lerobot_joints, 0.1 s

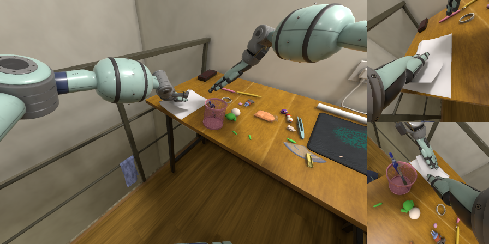R joints 117 29 -128 59 -44 65 139, 662 -236 832, -13 -22 -97, 52 82 -26, 30, tips 55 104 74, 27 143 97, 4 154 102, -17 145 98. L joints 101 13 -114 72 74 -48 58, 691 9 729, 1 0 -100, -97 23 -1, 30, tips 56 -104 75, 26 -144 97, 3 -154 101, -18 -144 98. Torso joints 166. Camera 131 -4 1123, 78 -3 -63, -4 -100 0
{"right_j1.pos": 116.5, "right_j2.pos": 28.7, "right_j3.pos": -127.9, "right_j4.pos": 59.2, "right_j5.pos": -43.5, "right_j6.pos": 64.7, "right_j7.pos": 138.6, "right_grip.pos": 31, "right_thumb_x.pos": 55.2, "right_thumb_y.pos": 104.0, "right_thumb_z.pos": 74.0, "right_index_x.pos": 26.7, "right_index_y.pos": 143.4, "right_index_z.pos": 96.8, "right_middle_x.pos": 4.4, "right_middle_y.pos": 153.7, "right_middle_z.pos": 102.0, "right_ring_x.pos": -17.4, "right_ring_y.pos": 144.9, "right_ring_z.pos": 97.5, "left_j1.pos": 101.1, "left_j2.pos": 13.0, "left_j3.pos": -113.8, "left_j4.pos": 72.3, "left_j5.pos": 74.1, "left_j6.pos": -48.2, "left_j7.pos": 57.9, "left_grip.pos": 32, "left_thumb_x.pos": 55.6, "left_thumb_y.pos": -103.6, "left_thumb_z.pos": 74.8, "left_index_x.pos": 26.4, "left_index_y.pos": -143.7, "left_index_z.pos": 96.6, "left_middle_x.pos": 3.2, "left_middle_y.pos": -154.4, "left_middle_z.pos": 101.1, "left_ring_x.pos": -18.1, "left_ring_y.pos": -144.4, "left_ring_z.pos": 97.7, "t1.pos": 166.2}

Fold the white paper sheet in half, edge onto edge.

{"right_j1.pos": 116.4, "right_j2.pos": 28.6, "right_j3.pos": -127.8, "right_j4.pos": 58.9, "right_j5.pos": -43.5, "right_j6.pos": 64.8, "right_j7.pos": 138.5, "right_grip.pos": 30, "right_thumb_x.pos": 56.1, "right_thumb_y.pos": 103.6, "right_thumb_z.pos": 74.0, "right_index_x.pos": 26.9, "right_index_y.pos": 143.0, "right_index_z.pos": 97.1, "right_middle_x.pos": 4.4, "right_middle_y.pos": 153.7, "right_middle_z.pos": 102.1, "right_ring_x.pos": -17.3, "right_ring_y.pos": 143.9, "right_ring_z.pos": 98.4, "left_j1.pos": 100.4, "left_j2.pos": 12.6, "left_j3.pos": -114.0, "left_j4.pos": 72.1, "left_j5.pos": 74.1, "left_j6.pos": -48.2, "left_j7.pos": 57.9, "left_grip.pos": 32, "left_thumb_x.pos": 55.6, "left_thumb_y.pos": -102.9, "left_thumb_z.pos": 75.5, "left_index_x.pos": 26.4, "left_index_y.pos": -143.7, "left_index_z.pos": 96.6, "left_middle_x.pos": 5.2, "left_middle_y.pos": -156.4, "left_middle_z.pos": 96.1, "left_ring_x.pos": -18.1, "left_ring_y.pos": -144.1, "left_ring_z.pos": 97.5, "t1.pos": 166.1}
